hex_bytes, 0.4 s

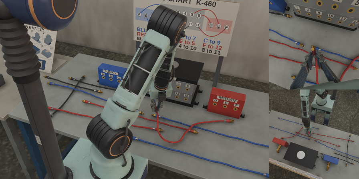R 108 843 954, -5 96 26, 98 0 18, 16. Base. Camera 1782, 0 61 80, 100 0 0

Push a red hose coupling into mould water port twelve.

858D2C8516DD7FEBEFFFF800800800
